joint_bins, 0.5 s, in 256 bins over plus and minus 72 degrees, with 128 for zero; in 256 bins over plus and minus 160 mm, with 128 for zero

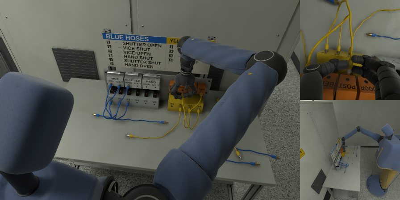R joints 108 37 -122 87 -69 14 43, 872 -326 144, 2 0 -100, -9 100 0, 6, tips 0 -15 157, 15 12 160, -15 14 161. Torso joints 762. Base. Camera -105 -270 1073, 70 10 -71, 14 -99 0

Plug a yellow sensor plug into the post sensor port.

127 125 128 122 127 131 126 0 128 128 128 128 128 128 128 128 128 128 128 128 128
